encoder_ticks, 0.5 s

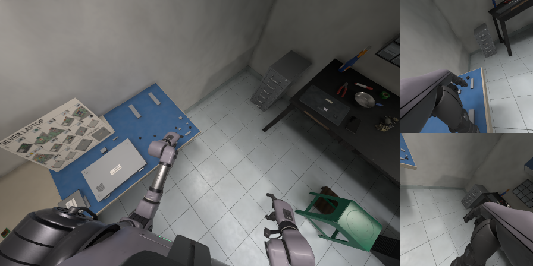R joints -52 28 136 1 -47 27, 231 -330 978, 0 0 -100, 100 0 0, 56, tips 15 -2 124, 25 95 126, 5 44 74, -11 40 66, -27 38 60. L joints -13 -5 107 0 -57 -8, 401 236 892, 0 0 -100, -100 9 0, 71, tips 15 12 123, 26 -103 125, 5 -44 74, -11 -40 66, -27 -38 59. Torso joints 623. Base. Head 19 69. Camera 213 18 1710, 34 12 -93, 32 -95 0
1455,2362,3593,2055,1518,2358,56,15,-2,124,25,95,126,5,44,74,-11,40,66,-27,38,60,1894,1990,3264,2045,1404,1961,71,15,12,123,26,-103,125,5,-44,74,-11,-40,66,-27,-38,59,623,0,0,2048,2262,2830

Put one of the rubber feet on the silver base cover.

1455,2362,3593,2054,1518,2357,56,15,-1,125,25,95,126,5,43,74,-11,40,66,-27,38,59,1961,1998,3201,2069,1402,1930,55,15,1,124,24,-91,125,5,-44,74,-12,-40,66,-27,-38,59,623,0,0,2048,2262,2830
